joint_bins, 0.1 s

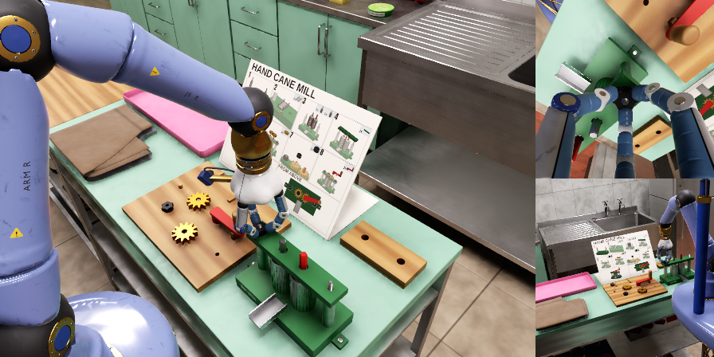R joints -36 20 -37 116 16 49 -21, 454 29 136, 0 0 -100, 98 19 0, 18, tips 0 -17 146, 16 9 145, -14 9 146. Torso joints 584. Base. Camera 116 -414 720, 49 59 -64, 74 -67 -5

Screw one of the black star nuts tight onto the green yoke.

118 132 115 128 136 130 162 7 128 128 128 128 128 128 128 128 128 128 128 128 128
